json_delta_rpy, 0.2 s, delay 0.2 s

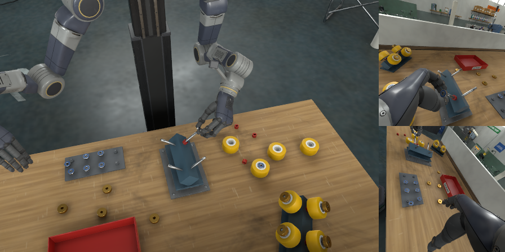R 389 -492 153, 0 0 -100, 71 70 0, 96, tips 15 -12 123, 21 106 124, 4 106 125, -13 107 122, -28 104 102. L 424 69 136, 1 -71 -70, -100 -1 -1, 14, tips 15 -32 125, 24 -61 125, 5 -61 125, -10 -43 56, -22 -42 50. Base. Camera 1010 -122 870, -63 16 -76, 25 97 0

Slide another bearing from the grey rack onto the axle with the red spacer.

{"left": {"position": {"x": -0.1, "y": -1.5, "z": -1.4}, "grip": 0.00}}
